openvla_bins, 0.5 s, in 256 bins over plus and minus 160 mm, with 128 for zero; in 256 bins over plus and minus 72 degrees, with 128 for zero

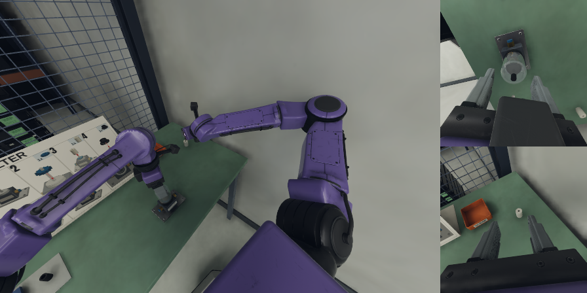R -139 -68 664, -44 -4 90, 84 -37 39, 48. L -213 141 522, 0 72 69, -49 -60 63, 65. Base. Camera 610, 0 -72 -69

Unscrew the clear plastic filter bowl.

128 128 128 128 128 128 131 128 151 149 128 125 125 176 128 128 128
